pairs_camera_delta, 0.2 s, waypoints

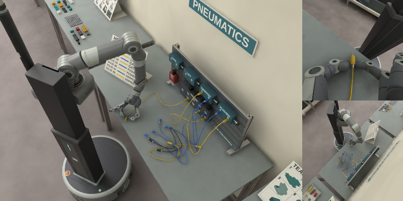R -171 122 1873, -37 92 14, -90 -39 18, 17, tips 0 -21 157, 30 122 160, 0 19 160, -30 125 157. Base. Camera 1515, -2 -64 -76

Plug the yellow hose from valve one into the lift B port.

position x=-2 y=+0 z=+2 rotation rx=+0.2 ry=-0.3 rz=+0.2 grip=-11 thumb thumb_x=+0 thumb_y=+3 thumb_z=+1 index index_x=+0 index_y=+3 index_z=-3 middle middle_x=+0 middle_y=-8 middle_z=+0 ring ring_x=+0 ring_y=+0 ring_z=+0 | base forward=+0 left=+0 turn_left=+0.0
